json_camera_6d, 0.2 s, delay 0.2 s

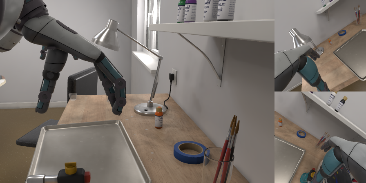R -113 25 465, -1 96 27, 99 -2 12, 119, tips 21 -14 152, 30 130 154, 6 130 155. L -346 -158 1053, -1 96 27, -99 2 -12, 119, tips 21 14 152, 30 -130 154, 6 -130 154. Camera 421, 1 -96 -27
{"right": {"position": [-0.113, 0.025, 0.465], "rotation": [-0.125, -0.265, 0.956, 0.992, -0.020, 0.124], "gripper": 0.119, "thumb": [0.021, -0.014, 0.152], "index": [0.030, 0.130, 0.154], "middle": [0.006, 0.130, 0.155]}, "left": {"position": [-0.346, -0.158, 1.053], "rotation": [0.125, 0.265, -0.956, -0.992, 0.020, -0.125], "gripper": 0.119, "thumb": [0.021, 0.014, 0.152], "index": [0.030, -0.130, 0.154], "middle": [0.006, -0.130, 0.154]}}

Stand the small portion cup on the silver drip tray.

{"right": {"position": [-0.113, 0.025, 0.465], "rotation": [-0.125, -0.265, 0.956, 0.992, -0.020, 0.124], "gripper": 0.119, "thumb": [0.021, -0.014, 0.152], "index": [0.030, 0.130, 0.154], "middle": [0.006, 0.130, 0.155]}, "left": {"position": [-0.348, -0.152, 1.069], "rotation": [0.169, 0.264, -0.950, -0.985, 0.032, -0.167], "gripper": 0.111, "thumb": [0.021, 0.007, 0.153], "index": [0.030, -0.123, 0.155], "middle": [0.006, -0.123, 0.154]}}
